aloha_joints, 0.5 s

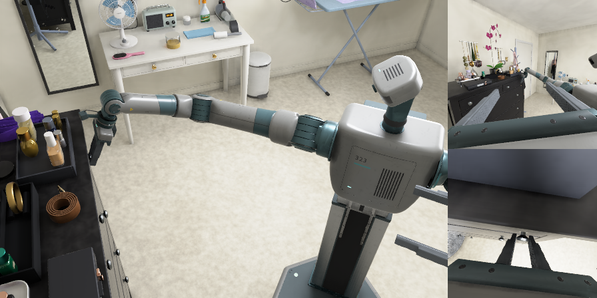R joints -46 76 74 67 -114 84 5, 337 -974 41, 32 -32 -89, -71 -71 0, 33. L joints 68 34 -17 116 -56 68 -2, 458 70 397, -13 -99 -7, -98 12 15, 128. Torso joints 847. Camera 1119 -62 1085, -67 -31 -67, -42 91 0
[1.191, 0.588, -0.290, 2.020, -0.982, 1.187, -0.040, 1.00, -0.795, 1.325, 1.299, 1.177, -1.989, 1.469, 0.095, 0.25, 0.847]

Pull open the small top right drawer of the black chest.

[1.189, 0.591, -0.286, 2.021, -0.978, 1.188, -0.041, 1.00, -0.809, 1.136, 1.442, 1.510, -2.052, 1.641, 0.174, 0.00, 0.847]
